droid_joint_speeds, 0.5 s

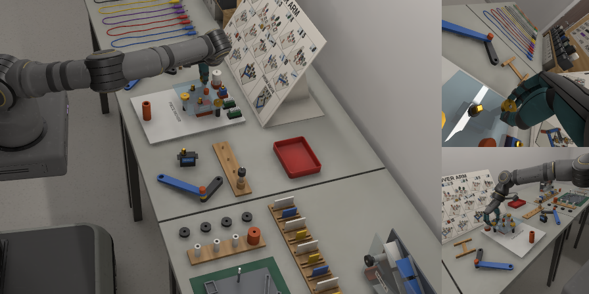R joints 23 73 66 63 -28 61 -69, 565 181 63, 0 0 -100, 0 100 0, 18, tips 13 21 104, 18 53 105, 3 51 105. Torso joints 495. Camera 353 -1159 1134, 14 69 -71, 99 -16 4

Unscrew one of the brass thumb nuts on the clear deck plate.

[0.15, -0.24, -0.09, 0.40, 0.02, -0.46, 0.51, 0.74, 0.003, -0.041, 0.011, 0.000, 0.030, 0.010, -0.002, 0.013, 0.005, 0.000]
